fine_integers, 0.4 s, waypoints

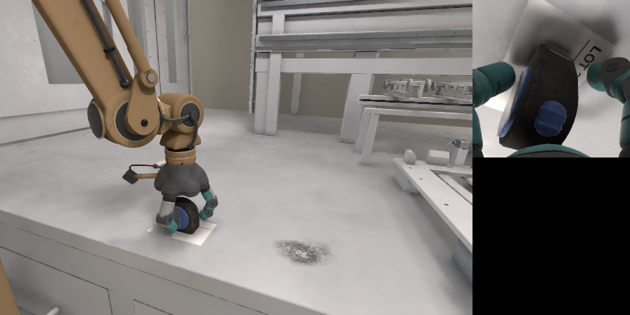R 462 186 27, 0 0 -100, 70 71 0, 66, tips 0 -44 117, 38 22 118, -38 22 117. Camera 368 -263 307, 41 85 -32, 90 -43 3
46183,18631,2744,-11937,-29050,38,6630,0,-4371,11748,3778,2181,11764,-3751,2166,11730

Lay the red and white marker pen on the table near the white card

46197,18663,6787,-11937,-29049,38,6666,0,-4355,11742,3752,2162,11787,-3754,2232,11738
